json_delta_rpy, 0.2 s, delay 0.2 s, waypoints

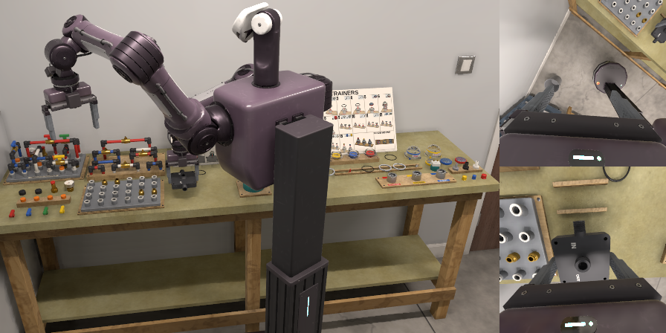R 531 16 76, 0 0 -100, -46 -89 0, 96. L 314 467 496, 0 0 -100, 0 -100 0, 110. Base. Camera -944 857 1064, 68 -55 -49, -62 -78 0

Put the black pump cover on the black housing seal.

{"right": {"position": {"x": -28.1, "y": -3.2, "z": 60.0}, "rotation": {"roll": -0.1, "pitch": 0.2, "yaw": 20.8}, "grip": 0.78}, "left": {"position": {"x": 0.5, "y": -0.1, "z": 0.6}, "rotation": {"roll": 0.1, "pitch": -0.1, "yaw": 0.0}}, "base": {"forward": 0.2, "left": 0.3, "turn_left": 0.0}}
